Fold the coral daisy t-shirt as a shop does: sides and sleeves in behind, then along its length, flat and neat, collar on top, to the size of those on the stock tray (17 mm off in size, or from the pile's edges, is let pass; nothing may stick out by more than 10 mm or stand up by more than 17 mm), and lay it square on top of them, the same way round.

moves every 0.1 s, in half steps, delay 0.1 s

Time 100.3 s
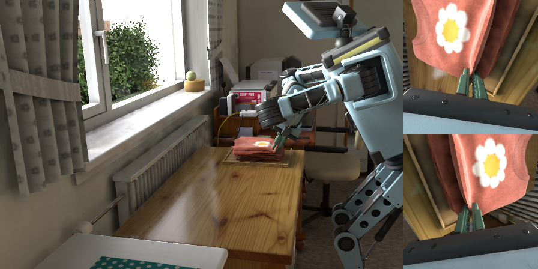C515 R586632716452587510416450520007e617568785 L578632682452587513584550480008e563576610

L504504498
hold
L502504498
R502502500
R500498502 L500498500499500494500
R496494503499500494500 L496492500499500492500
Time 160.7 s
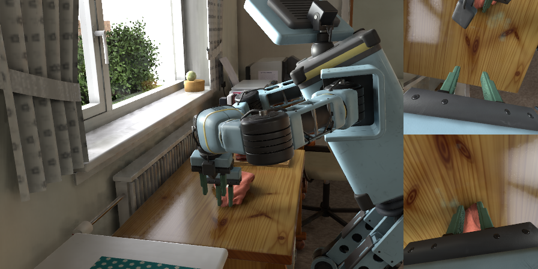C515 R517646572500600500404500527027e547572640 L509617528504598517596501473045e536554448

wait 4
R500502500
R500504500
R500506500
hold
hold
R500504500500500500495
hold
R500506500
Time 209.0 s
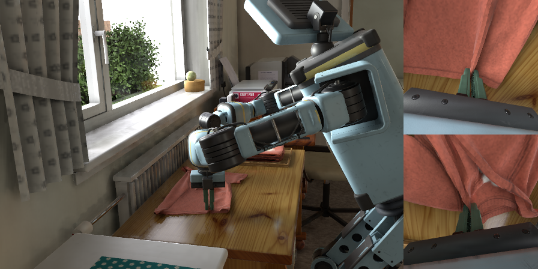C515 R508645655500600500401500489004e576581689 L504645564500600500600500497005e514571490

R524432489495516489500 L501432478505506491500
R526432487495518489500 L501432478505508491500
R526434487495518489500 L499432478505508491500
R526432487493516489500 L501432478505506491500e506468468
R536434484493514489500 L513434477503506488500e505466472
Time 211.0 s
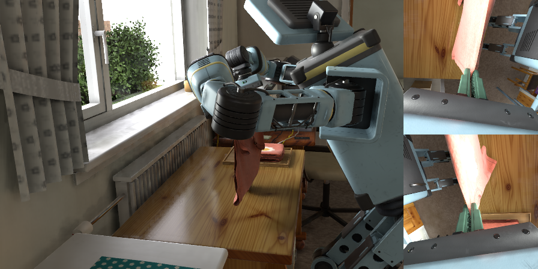C515 R553577634528593476409534525004e585549703 L528576542536593506591466475005e522543465

R548456488493502489500 L548456488499498488500
R548456488495500489500 L546456487499498488500
R546456487495500489500 L546456487500500486500
R546456487493502489500 L548458488500500486500
R546456487493502487500e513478506 L548458488499498488500e513478490
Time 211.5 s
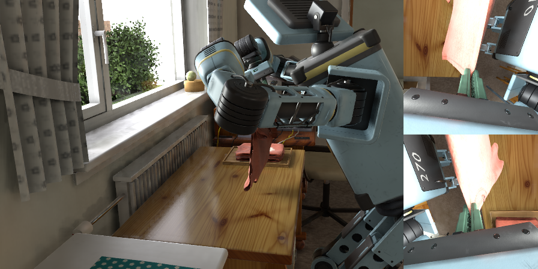C515 R566565631536589471413543524004e587545704 L540565538546589506587457477005e524540463

R544458489493502489500 L544460489499498490500
R527474493 L527474491
R508492497498500496500 L508492497500500496500
L500500500500500498495
hold
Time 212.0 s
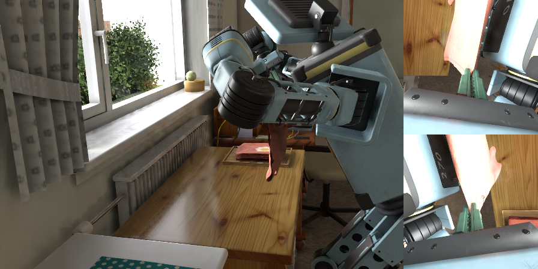C515 R574557628541585467417550524004e590541705 L549557536552585507584451477005e526536461

hold
hold
hold
R500500502 L498500500
hold
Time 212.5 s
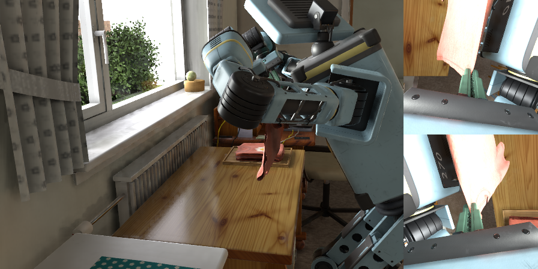C515 R574557628542585467417550524004e590542705 L549557536552585507584450478004e526536461

hold
hold
hold
hold
hold
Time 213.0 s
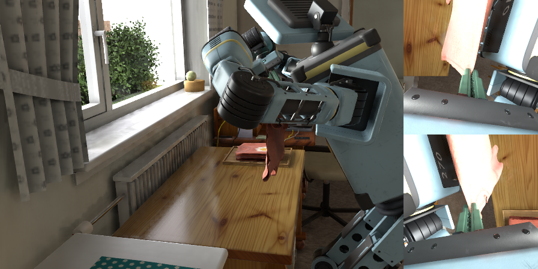C515 R574557628542585467417550523004e590542705 L549557536552585507584450478004e526536461

hold
hold
hold
hold
hold
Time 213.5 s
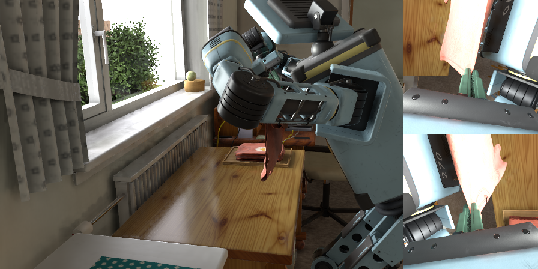C515 R574557628542585467417550524004e590542705 L549557536552585507584450478004e526536461

hold
hold
hold
hold
hold
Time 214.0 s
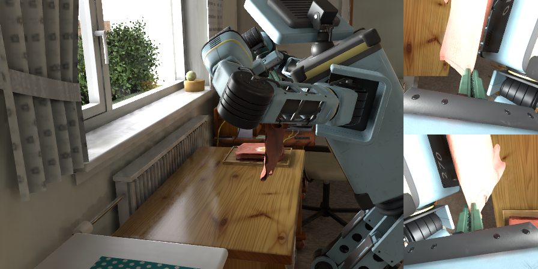C515 R574557628542585467417550524004e590542705 L549557536552585507584450478004e526536461

hold
hold
hold
hold
hold
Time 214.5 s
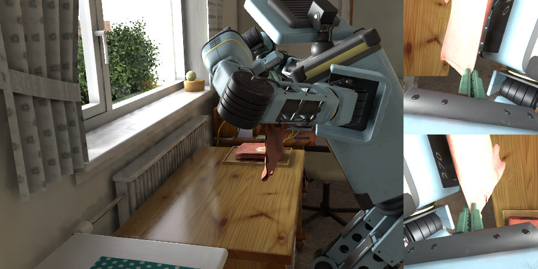C515 R574557628542585467417550524004e590542705 L549557536552585507584450478004e526536461

hold
hold
R498520502 L496518500
R494540503500498500500 L492538499498502500500
R494548503502498500500 L490548499
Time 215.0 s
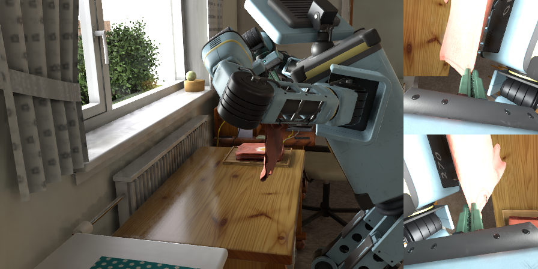C515 R574558628542585467417550523004e590542705 L549558536552585507584451478004e526537460

R489548505 L488548501498502500500
R473546509502498500500 L473546505498502500500
R456544513504498500500 L454546511496502502500
R446544514504498500500 L444546513496504502500
R444544515504498498500 L444544513496504502500e483512524
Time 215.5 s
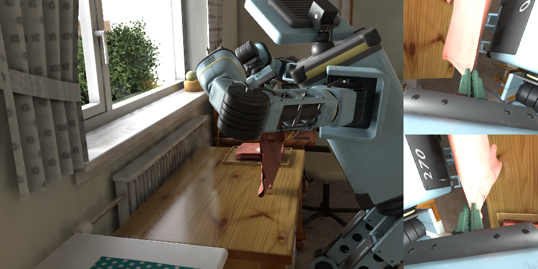C515 R568571630543585469416550523004e589549705 L543571537553585504583449477004e524544462

R446546516506498501500e477514487 L448546514496502503500
R448550514506496501500e477512487 L448550514
R448550514 L446552514498502504500
R446550514504498500500e481508488 L446552514496504503500
R446550516506498503500e480498485 L446550514496504503500
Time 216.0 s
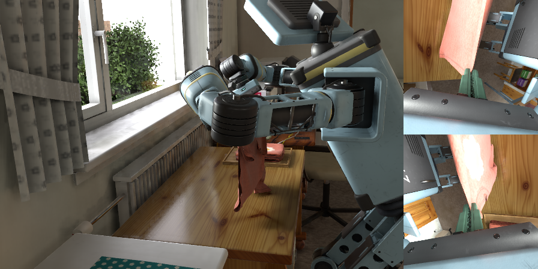C515 R554584634544586474416550523004e583554701 L528584541552586500583450477004e520549468

R446550514506498503500e476500483 L448552514496502503500
R448552514506498503500 L448552514497502506500
R448552514 L448552514497502506500
R448552514503498504500 L448552514497502506500
R448552514505498505500 L448552514497500506500
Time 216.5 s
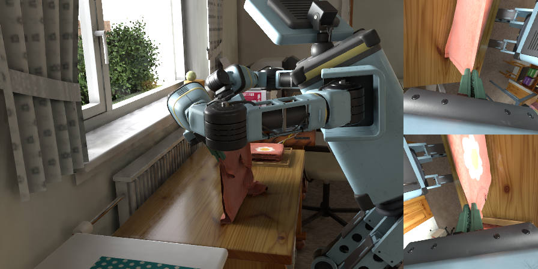C515 R540598638544587478415548523004e576557697 L514598545549587496584452476004e516554476

R448552512 L448552514499500506500
R446552512503498504500 L448552514499502506500e490512533
R446552514505498505500 L448552514497502506500
R448550514 L448550514497502506500
R452548512503498504500 L452550512497502506500
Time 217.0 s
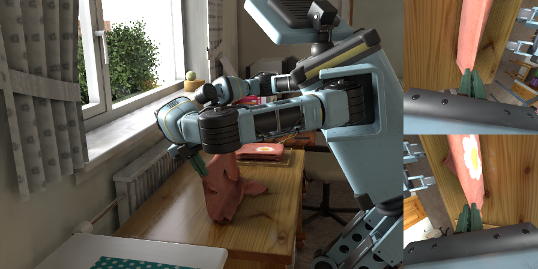C515 R526612642541589482414545523004e570562690 L501612549546589494586454476004e513559486

R454544513505498505500 L454546511499502506500
R456544511505500505500 L456544511499502506500
R456542511503500504500 L456542511497500506500
R456542511503498504500e474508467 L456542513497500506500
R456544511506498503500e472506460 L456544513497502506500
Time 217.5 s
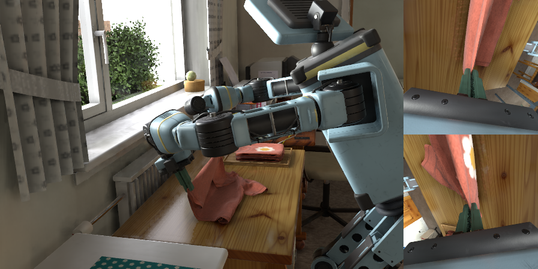C515 R514624645539591485412542524004e563566682 L489624552542590492587457476004e512564496

R454542511506498503500 L456544511497502506500
R456540511503498504500 L458540511497502506500
R463538510503500504500 L463536510499502506500
R469532508503500506500 L469530508501500506500
R471526507 L471528507501500506500
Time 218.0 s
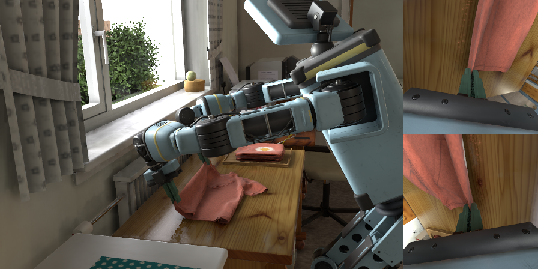C515 R503635648537592489411539524004e556569670 L478636555538592489588460475004e511568510

R473526507501500506500 L473528507501500506500
R473526507501500506500 L475526507501500506500
R477524507502500504500 L477524505501500506500
R486514502502500502500 L485514504
hold
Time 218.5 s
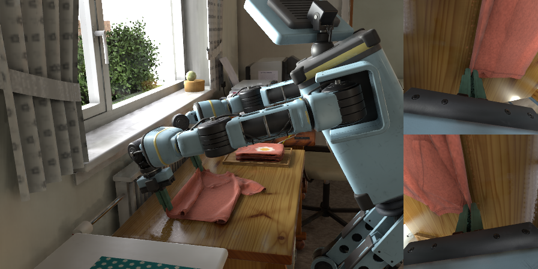C515 R496642650533594490410535525004e552572661 L471643557534594491590465475004e513571519

R500500502 L500500500
hold
hold
hold
R498500500502500502514 L494500499500500504514
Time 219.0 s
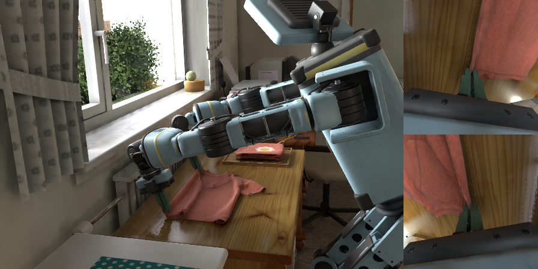C515 R495643650533594491409534525004e552572660 L470643557533594491590465475004e513572520

R496502502502500504518 L490498501501500506518
R492500503501500506500 L490496503501500506500
R492494501501500508504 L492494503501500508507
R492480501503500512500 L492480503503500510500e494480467
R494464501504500515506 L494464501505500513506e489470454
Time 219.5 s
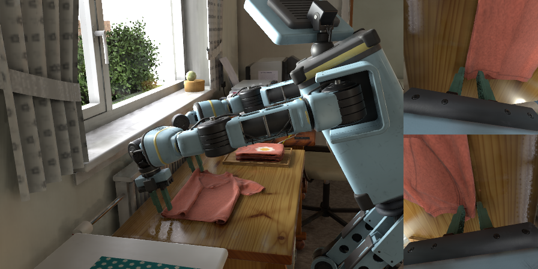C515 R494642651528596492408529525026e553572662 L468642558528596492592471475026e513571518

R502442500504500515500 L502442500504500515500
R515430496504500515500e528460566 L515430496504500517500
R538440484503500512500e534464569 L535438490504500515500
R560458473501500508505 L556456489503500508504
R566466468501500506500 L564466487503500504500
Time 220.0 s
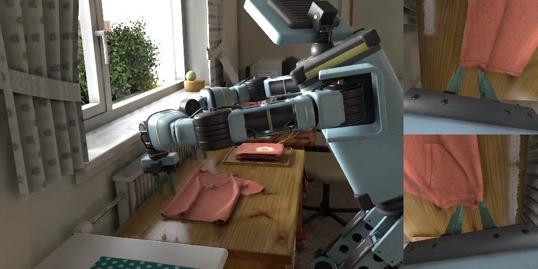C515 R498628648515599496405515526036e559564678 L473628557514599496595485474036e511561501

R566466468501500506500 L562466487502500504500
R568466468501500506500 L564466485501500506500
R568466468501500506504 L564466485501500506504e512478449
R566466468501500506500 L562466485501500506500e514478453
R564466467501500506500 L564466487502500504500e513482459
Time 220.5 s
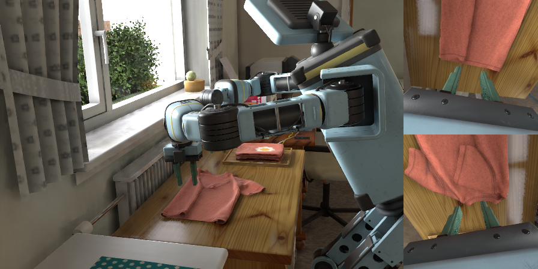C515 R516618640507600498404507527041e569560690 L489618553507600498596492474040e513557484

R564466467501500506500e520482520 L562466487501500506500e512482463
R566468468502500504504e516484516 L562468485501500506505
R566464470501500506500e513482512 L562466487503500506500
R562468471501500506500e509484509 L560468489502500504500
R538482482 L537482492500500502500
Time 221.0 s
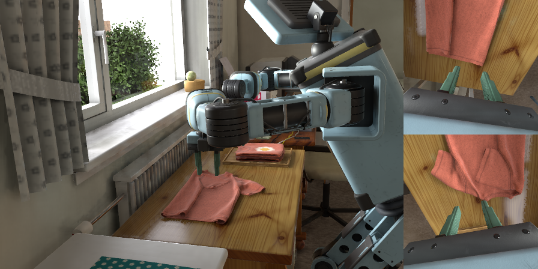C515 R534609631500600500404500527045e574556695 L506609549500600500597500474045e517552474

L510492497
R500502498
hold
R500502496500502500463 L502502500500500500462
R508514485500512500500 L506514497
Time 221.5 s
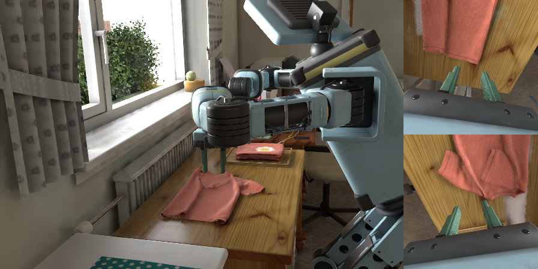C515 R537607629499600500404499527043e575555696 L509607548500600500597500474044e518551472

R514530469500524500475 L511528493500502500473
R517538462500530498500 L513534493
R519538462500530500509 L511534493500500500506
R521538462500530500500 L511536493
R519538462500530500506 L513534493500500498505
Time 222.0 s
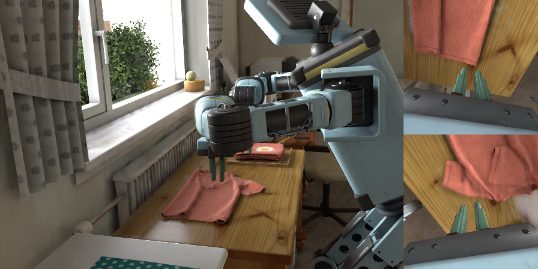C515 R541616621500600500413500548017e571559692 L512615547499600500596500473016e519554471

R517538462500530500500 L513534493
R519538462498532500506 L511534491500500500505
R519538462498532500500 L513536491
R519538462500530500505 L513534493502500500506
R519538462500530500500 L513534493
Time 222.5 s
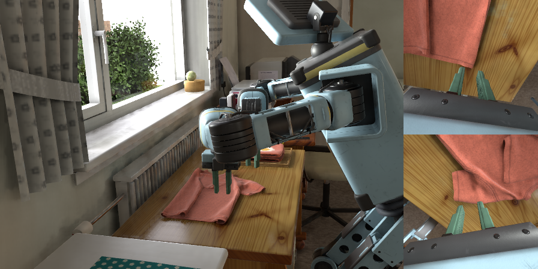C515 R545626610500600500430500572033e566568685 L515624545500600500596500473032e520559469

R516534464500528500500e485526470 L511532493500500500500
R511520477500518500500 L507520495
L502506498
R500502500
hold
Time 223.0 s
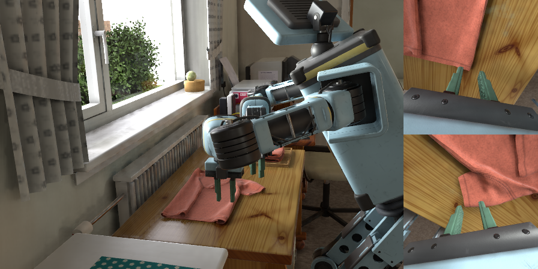C515 R548632604500600500443500582034e563573679 L517630544500600500596500473032e521562468

hold
hold
R502518504500502500483
R505538507500504500500
R505548507500504500505
R505544505500504500500
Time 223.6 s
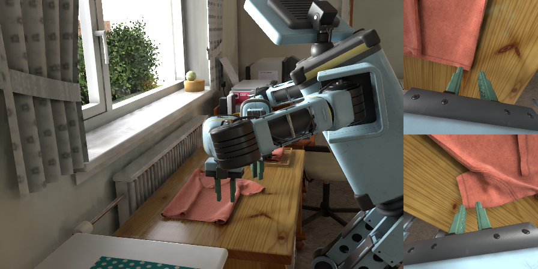C515 R549636605500600500444500583017e564576680 L517630544500600500596500473032e521562468

R504534502
R502524500
R500518500
R500516500
hold
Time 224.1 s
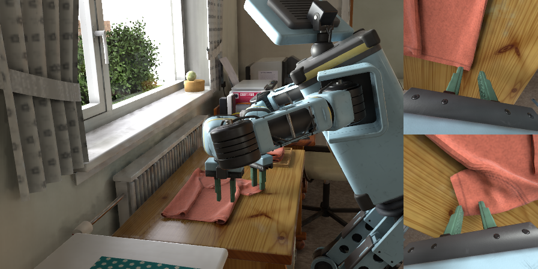C515 R549645605500600500446500584033e566580680 L517630544500600500596500473032e521562468

hold
hold
R500502500
hold
R500502500
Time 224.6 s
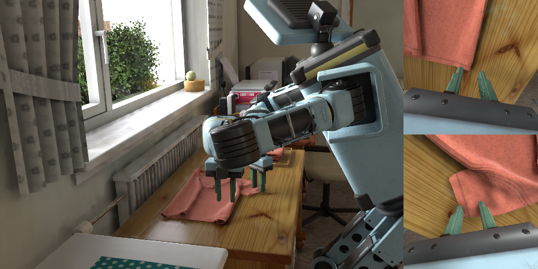C515 R549646605500600500446500584033e567581679 L517630544500600500596500473032e521562468

R500502500
R500504500
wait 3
R500502500500500500496
hold
R500504500
hold
R500504500498500500496
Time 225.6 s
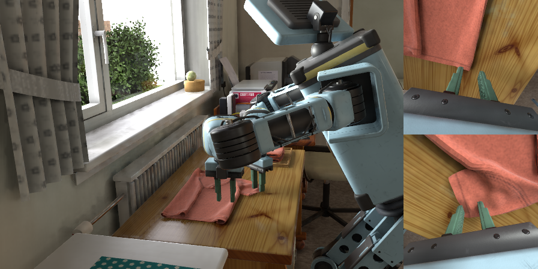C515 R549646605500600500446500584030e567581679 L517630544500600500596500473032e521562468

hold
hold
hold
R500504500500500500496
hold
hold
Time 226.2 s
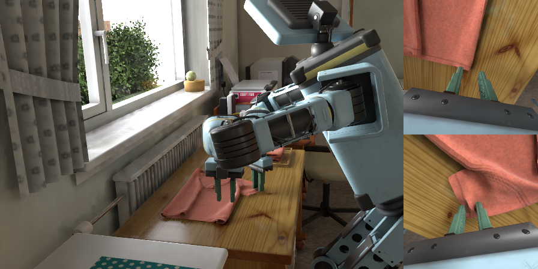C515 R549646605500600500446500584023e567581680 L517630544500600500596500473032e521562468

hold
R500504500500500500496
hold
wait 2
R500504500500500500496
hold
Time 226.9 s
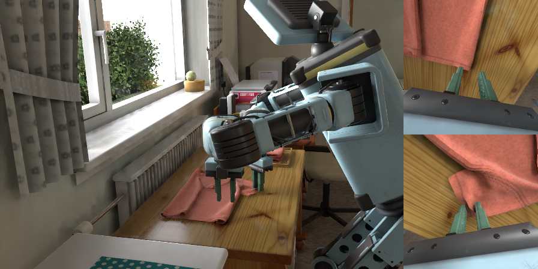C515 R549646605500600500446500584019e567581680 L517630544500600500596500473032e521562468

hold
hold
R502504500500500498496
hold
hold
R500506500
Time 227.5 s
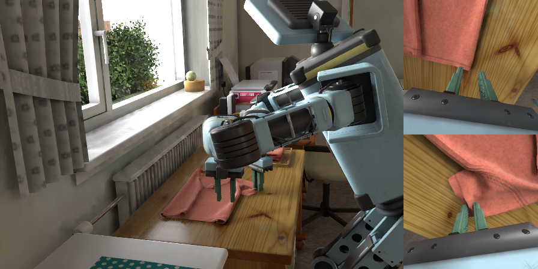C515 R549646605500600500446500584013e567581679 L517630544500600500596500473032e521562468

R500504500500500500496
hold
hold
hold
R502506500498502500497
hold
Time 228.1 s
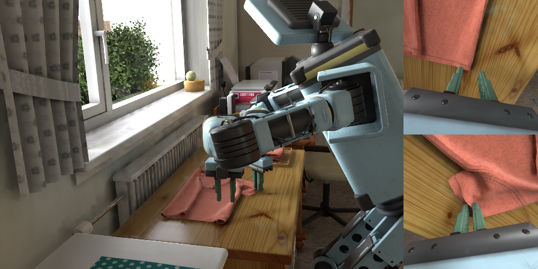C515 R549646605500600500446500584006e567581679 L517630544500600500596500473032e521562468

R500504500500500500500
hold
R500504500500500500497
hold
hold
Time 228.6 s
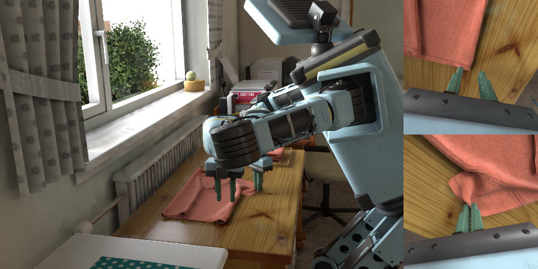C515 R549646605500600500446500584004e567581679 L517630544500600500596500473032e521562468

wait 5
R503488504500492500500
R505474507500484500500
R507466507500482500500
R505466507500482498500
R499462510500480498500
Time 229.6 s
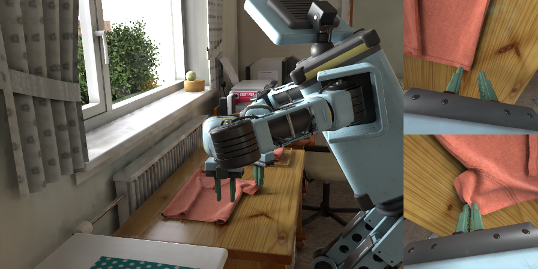C515 R551641606500600500437500578004e567579681 L517630544500600500596500473032e521562468

R492458513500478500500
R488456515500476500500
R488458515500476500500
R484464516500476500500
R478466516500478500500
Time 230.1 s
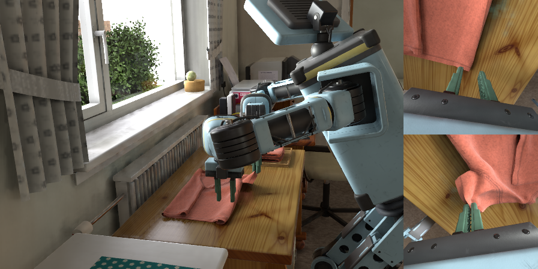C515 R548629610500600500422500563004e566571684 L517630544500600500596500473032e521562468

R476468513500478498500
R476470513500478500500
R487482509500486500500
R496494503
hold
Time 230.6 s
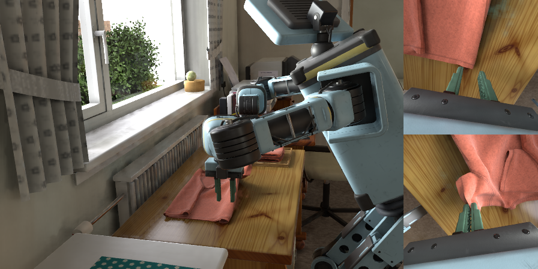C515 R543623613501600500413501549004e567565686 L517630544500600500596500473032e521562468

hold
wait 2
L504524500501500506481
L508550501505500513494
L512560501504500517500
L510554499504500515500
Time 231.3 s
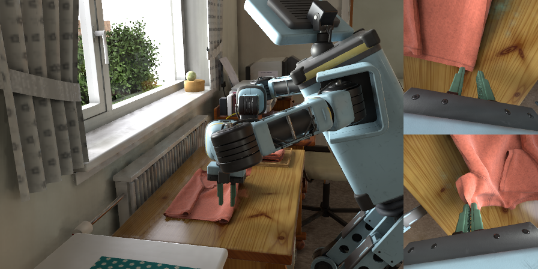C515 R543623613501600500413501549004e566565686 L518635544496600501596504473026e522565468

L508540501503500508500
L502526500502500504500
L500520500
L500518500
L500510500
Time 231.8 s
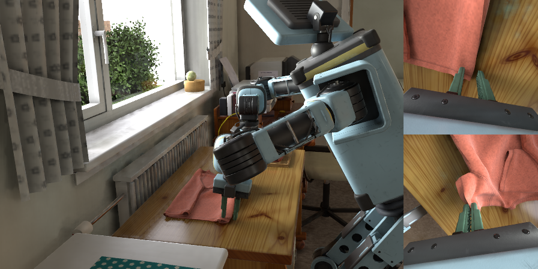C515 R543623613501600500413501549004e566565686 L519645544488599504596512473026e523571468

hold
hold
hold
L500502500
hold
L500504500
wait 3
L500504500500500500496
L498502502
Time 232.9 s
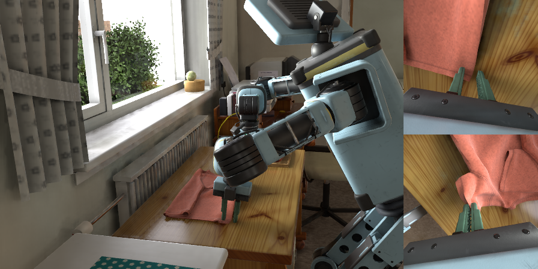C515 R543623613501600500413501549004e566565686 L519646544488599503596512473026e523572468

L496502502500500500494
L494502501
L496502502500500500497
L494502501
L496502502500500500494
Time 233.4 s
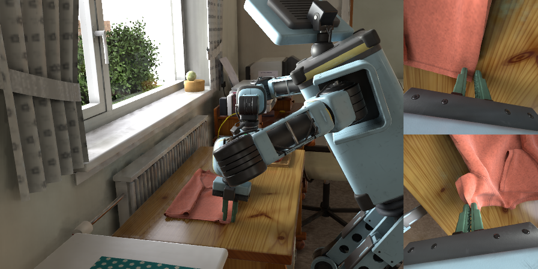C515 R543623613501600500413501549004e566565686 L519646544489599503596512473016e523572468

L496502502
L496502502500500500497
hold
L498502500500500500497
L496502500
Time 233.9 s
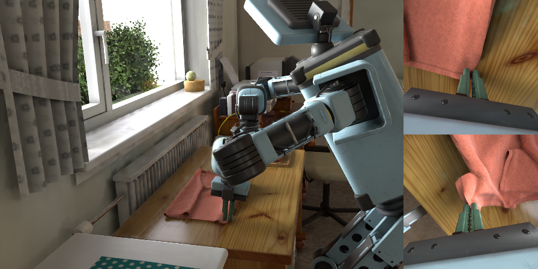C515 R543623613501600500413501549004e566565686 L518646544489599503596512473007e523572469

hold
hold
hold
L500504500
hold
hold
hold
L500502500
hold
L500504500
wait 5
L500502500
hold
L500504500
hold
hold
hold
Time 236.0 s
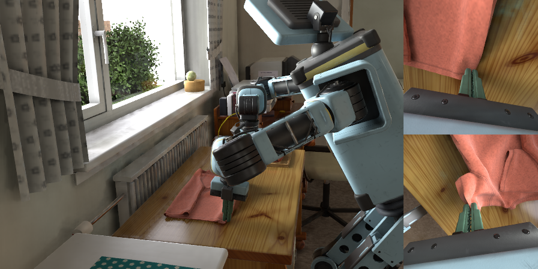C515 R543623613501600500413501549004e566565686 L517646545489599503596512473002e523572469

hold
hold
hold
hold
L500502500
hold
hold
L500504500
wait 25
R490498501502494502500e496490500 L500492498500500496500
R480496502502490502500e494486499 L496484498499500494500
R473492503498488498500 L490478499499500492500
R469492504497488496500 L488478503497500490500
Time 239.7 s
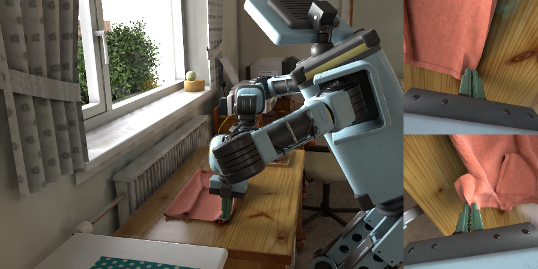C515 R541622613500600500411500545004e566563686 L517644544492600502596509473002e523571469

R469492506497486494500 L488476503497500490500
R469494506497486494500 L488476503497500488500
R465496506497486492500 L482480502496500485500
R463500506497486490500 L475484505494500483500
R463502506497486490500 L471484507494500481500
